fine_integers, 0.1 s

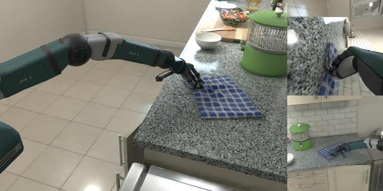R 708 -536 930, 6 -64 -77, 100 0 8, 0, tips 14 36 125, 21 51 124, 4 50 127. Camera -310 -640 1523, 79 27 -55, 33 -94 1
70841,-53635,93040,18230,17638,-5791,0,1374,3616,12466,2102,5101,12417,403,5005,12693

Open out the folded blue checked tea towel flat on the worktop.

70872,-53632,93026,18220,17646,-5765,778,1531,3074,12313,2120,6601,12467,409,6729,12636
